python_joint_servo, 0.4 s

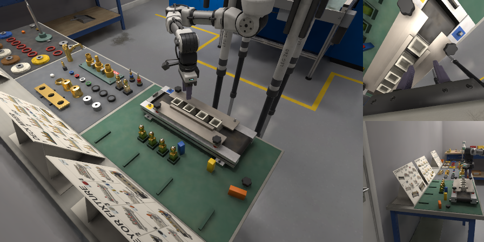R joints 87 82 -88 139 86 -98 89, 543 -97 134, 0 0 -100, -61 -79 0, 48. Torso joints 683. Base. Camera 1120 324 715, -54 -42 -73, -61 79 0
arm.servo_j([1.518, 1.433, -1.530, 2.425, 1.509, -1.706, 1.556])
arm.gripper.move(0.048)
torso.move(0.683)
base.move(0.000, 0.000, 0.000)

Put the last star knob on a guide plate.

arm.servo_j([1.372, 1.451, -1.519, 2.401, 1.532, -1.694, 1.377])
